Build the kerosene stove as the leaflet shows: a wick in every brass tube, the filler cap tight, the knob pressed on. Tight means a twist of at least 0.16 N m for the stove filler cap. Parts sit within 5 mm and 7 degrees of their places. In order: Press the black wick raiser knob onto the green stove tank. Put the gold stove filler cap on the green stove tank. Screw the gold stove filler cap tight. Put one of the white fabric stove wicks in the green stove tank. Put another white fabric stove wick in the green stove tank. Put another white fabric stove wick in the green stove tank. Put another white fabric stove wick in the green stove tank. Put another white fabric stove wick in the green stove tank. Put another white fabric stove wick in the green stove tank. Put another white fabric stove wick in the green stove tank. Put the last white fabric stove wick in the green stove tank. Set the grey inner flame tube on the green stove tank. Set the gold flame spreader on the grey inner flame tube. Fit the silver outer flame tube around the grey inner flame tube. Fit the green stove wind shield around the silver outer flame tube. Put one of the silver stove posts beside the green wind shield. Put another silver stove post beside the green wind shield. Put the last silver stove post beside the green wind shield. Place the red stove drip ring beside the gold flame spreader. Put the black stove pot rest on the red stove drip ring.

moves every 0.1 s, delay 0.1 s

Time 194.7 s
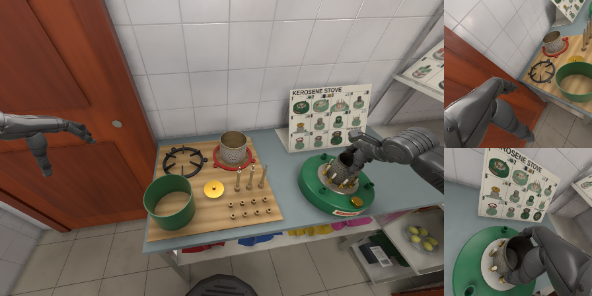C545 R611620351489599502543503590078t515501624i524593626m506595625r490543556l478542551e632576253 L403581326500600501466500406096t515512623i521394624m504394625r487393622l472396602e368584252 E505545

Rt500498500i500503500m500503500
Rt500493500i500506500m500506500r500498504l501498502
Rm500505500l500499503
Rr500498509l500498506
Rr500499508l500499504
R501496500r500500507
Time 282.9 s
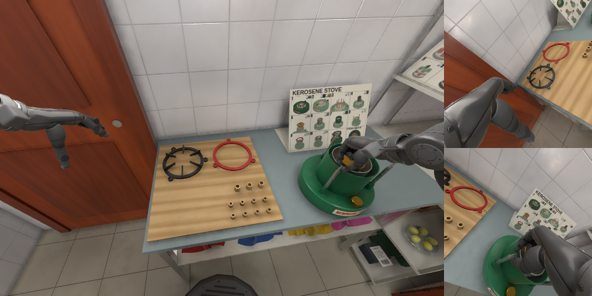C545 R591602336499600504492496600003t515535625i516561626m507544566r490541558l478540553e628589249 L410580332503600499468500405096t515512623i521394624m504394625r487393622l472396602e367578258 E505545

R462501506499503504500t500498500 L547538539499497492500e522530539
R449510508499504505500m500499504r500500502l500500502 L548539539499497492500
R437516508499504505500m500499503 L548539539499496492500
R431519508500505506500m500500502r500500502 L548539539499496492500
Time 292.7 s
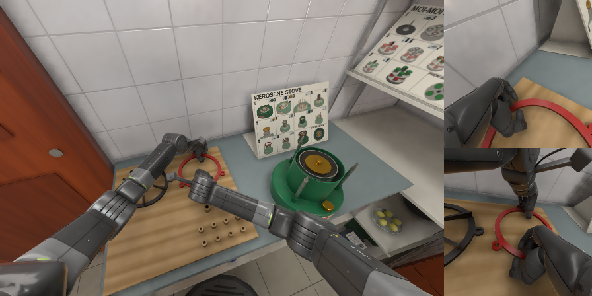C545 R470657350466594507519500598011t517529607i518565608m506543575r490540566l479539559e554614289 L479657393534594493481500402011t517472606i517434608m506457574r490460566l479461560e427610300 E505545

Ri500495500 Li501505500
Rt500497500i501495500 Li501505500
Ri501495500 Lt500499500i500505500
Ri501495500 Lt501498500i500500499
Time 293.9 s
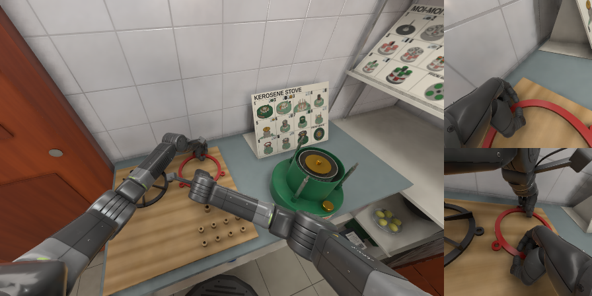C545 R470657350466594507519500598003t518532606i518557608m506543571r490540563l479539557e554614289 L479657393534594494481500402003t518467606i519442608m506457570r490460562l479460556e427610300 E505545

R501496500m500500497r500500497l500500498 L501495499t500499499i501503498m500500497l500500498
R501492500m500500497r500500497l500500498 L501491499r500499498
R501485500 L500485499i500504498m500499499
R501480499i501493496m500500497r500501497l500501498 L500480498r499498500
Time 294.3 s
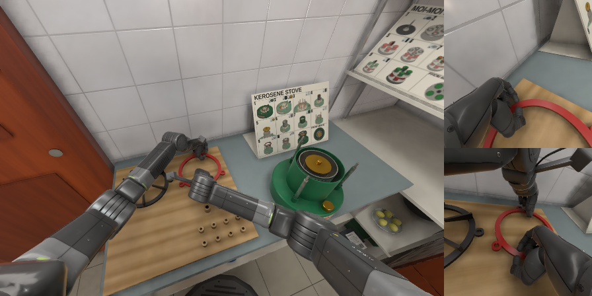C545 R470656350466594507519500598003t517532607i518557608m506544567r490540559l479540554e554614289 L479656393534594493481500402003t518467606i519441608m506457566r490460559l479460553e427609300 E505545

R502469499 L501470498
R503459499 L503458498
R507448499m500501498r499501499l500501499e506484515 L507448498
R513444499e510481517 L513444498m500500501
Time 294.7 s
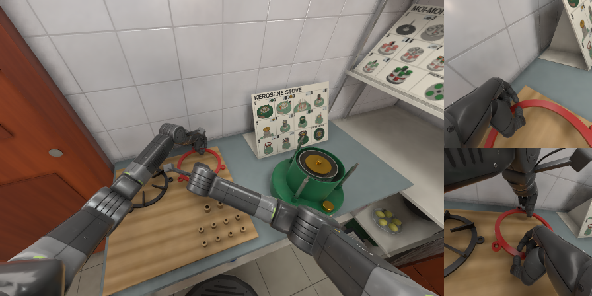C545 R470644350466594507519500598003t517532607i518557609m506544564r490541557l479541552e555611291 L479644393534594494481500402003t518466606i518441608m506456566r490458559l479460553e425608301 E505545

R523443498500499500500 L521444498500499500500
R532446497499497500500r500502499 L528447497500497500500m500500499
R542451496499495500500 L534451496500496500500m500500499
R548455496500494500500 L539456495500495501500m500500501
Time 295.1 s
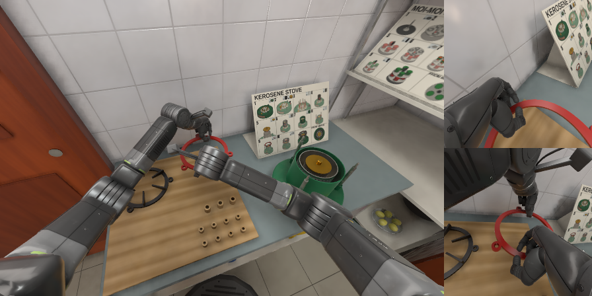C545 R477626349466594506518500598003t517532607i518557609m506545563r490542556l478541551e561605296 L485626392534594494483500401003t518467606i518441608m506456566r490458559l479460553e426602306 E505545

R553461495500494500500e546485501 L543462495500494501500m500500501
R555464495500494500500e548484497 L546465495500494500500
R555467495500494500500e548483494 L546467495500494500500t500498499i501505497m500500499
R552469496500495500500 L544469495500495500500i501506497m500500498r500500499l500499499
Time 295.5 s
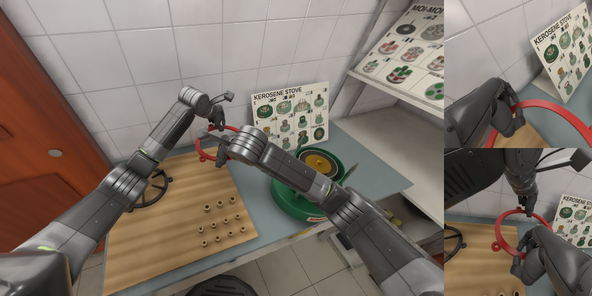C545 R495611348466594504510500599003t517532607i518557609m506545563r490543556l478541551e577600296 L500611391534594497490500400003t518466606i518441608m506456567r490458559l479460553e436597311 E505545

R544474496500496499500 L537474495500496500500t500497499m500499498r500499498
R535479497500496499500 L528480496500497500500i502507496m500499498l500499498
R520486498 L516488497t500496498r500499498
L506494498m500500499
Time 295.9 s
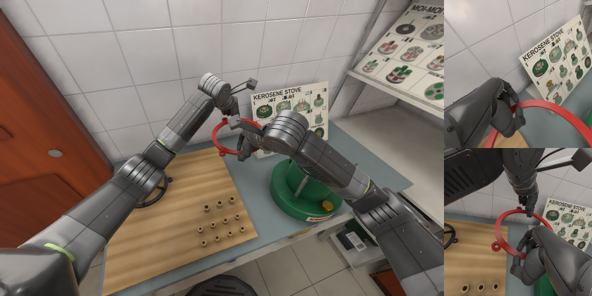C545 R513601346466594502504500600003t518532607i518557608m506545563r490543556l478541551e591595293 L515601390534594499496500400003t518466606i519442608m506455564r490457557l478458552e447591315 E505545

R501497499 Lm500500499
hold
hold
B500498498
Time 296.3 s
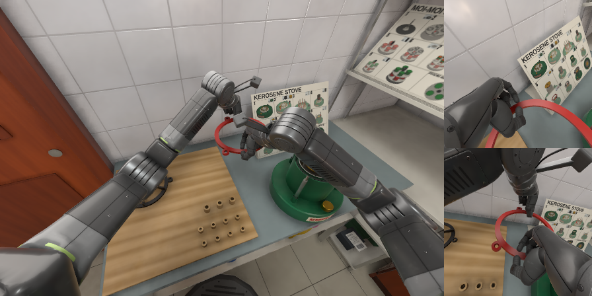C545 R515600346466594501503500600003t518532607i518557609m506545563r490543556l478541551e593595292 L517600390534594499497500400003t518466606i519442608m506455563r490457556l478458551e449589315 E505545

B498490492
B494476482
B490463472
B488453465
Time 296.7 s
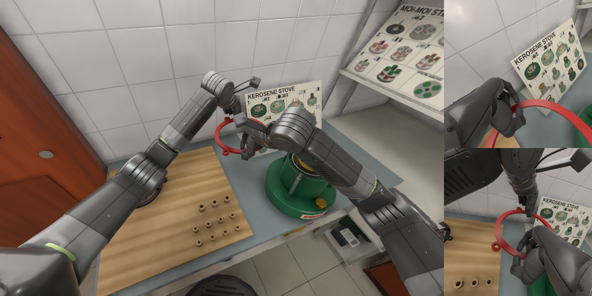C545 R516600346467594501503500600003t518532607i518557609m506545563r490543556l478541551e594594293 L517601390534594498497499400003t518466606i519442608m506455563r490457556l478458551e449590314 E505545

R506498497 B486447460
R501498499500500501500 B486445458
B487449461
B489456466
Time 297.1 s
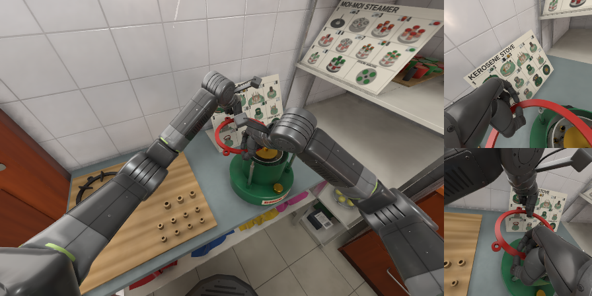C545 R514600346466594501503500600003t518532607i518557608m506545563r490543556l478541551e588595295 L516600390533594499496500400003t518466606i519442608m506455563r490457556l478458551e444590315 E505545

B491468475
B495480485
hold
hold
